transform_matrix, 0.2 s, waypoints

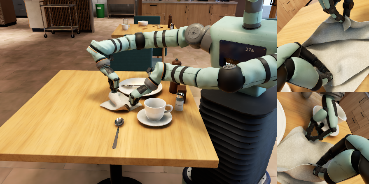R 510 -387 62, 0 0 -100, 0 100 0, 0, tips 12 33 103, 14 45 104, 6 38 53. L 466 -298 11, -4 -34 -94, -99 12 0, 0, tips 15 -36 102, 15 -44 103, 5 -37 53. Camera 1046 359 492, -61 -66 -43, -74 68 0
right matrix: -1.000 0.001 0.004 0.510 0.001 1.000 0.002 -0.387 -0.004 0.002 -1.000 0.062; gripper: 0.000; thumb: 0.012 0.033 0.103; index: 0.014 0.045 0.104; middle: 0.006 0.038 0.053
left matrix: -0.116 -0.992 -0.043 0.466 -0.931 0.124 -0.343 -0.298 0.346 0.000 -0.938 0.011; gripper: 0.000; thumb: 0.015 -0.036 0.102; index: 0.015 -0.044 0.103; middle: 0.005 -0.037 0.053

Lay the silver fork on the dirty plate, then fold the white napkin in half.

right matrix: -1.000 0.001 0.003 0.514 0.001 1.000 0.003 -0.390 -0.003 0.003 -1.000 0.069; thumb: 0.014 0.045 0.099; index: 0.016 0.033 0.099
left matrix: -0.113 -0.993 -0.043 0.469 -0.928 0.121 -0.351 -0.298 0.354 0.001 -0.935 0.021; thumb: 0.015 -0.045 0.099; index: 0.016 -0.036 0.100; middle: 0.005 -0.038 0.053
